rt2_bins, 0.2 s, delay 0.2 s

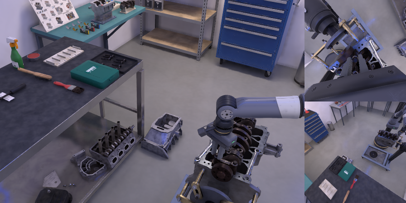R 632 190 1021, 0 0 -100, 91 -42 0, 22. Base. Camera 480 1025 1864, 37 -71 -60, -88 -48 2

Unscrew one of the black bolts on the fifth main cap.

0 128 128 128 128 128 127 251 128 128 128
